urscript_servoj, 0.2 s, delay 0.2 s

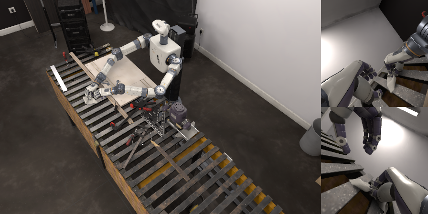R joints 77 12 -81 49 -146 18 -135, 846 -14 867, 54 23 -81, 74 32 59, 0, tips 15 39 125, 22 50 126, 3 48 126, -12 47 122, -28 49 109. L joints 77 29 -69 69 66 -30 9, 789 78 940, 46 -30 -84, -70 45 -55, 40, tips 15 -20 124, 21 -74 125, 4 -75 125, -12 -75 122, -27 -77 109. Torso joints 559. Base. Camera 1240 1449 2492, -40 -49 -77, -80 60 4
servoj([1.3443, 0.2140, -1.4091, 0.8519, -2.5561, 0.3187, -2.3584]) # right
rq_move(255) # right
set_thumb([0.015, 0.039, 0.125]) # right
set_index([0.022, 0.050, 0.126]) # right
set_middle([0.003, 0.048, 0.126]) # right
set_ring([-0.012, 0.047, 0.122]) # right
set_little([-0.028, 0.049, 0.109]) # right
servoj([1.3479, 0.5013, -1.2032, 1.2122, 1.1471, -0.5211, 0.1562]) # left
rq_move(149) # left
set_thumb([0.015, -0.020, 0.124]) # left
set_index([0.021, -0.074, 0.125]) # left
set_middle([0.004, -0.075, 0.125]) # left
set_ring([-0.012, -0.075, 0.122]) # left
set_little([-0.027, -0.077, 0.109]) # left
set_torso([0.559])
set_base([0.000, 0.000, 0.0000])

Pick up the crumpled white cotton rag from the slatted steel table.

servoj([1.3499, 0.2158, -1.4118, 0.8559, -2.5490, 0.3225, -2.3604]) # right
set_thumb([0.021, 0.084, 0.098]) # right
set_index([0.018, 0.023, 0.111]) # right
set_middle([0.005, 0.035, 0.118]) # right
set_little([-0.027, 0.050, 0.109]) # right
servoj([1.3503, 0.5035, -1.2021, 1.2151, 1.1485, -0.5245, 0.1567]) # left
rq_move(148) # left
set_thumb([0.015, -0.019, 0.124]) # left
set_index([0.021, -0.075, 0.126]) # left
set_ring([-0.012, -0.074, 0.122]) # left
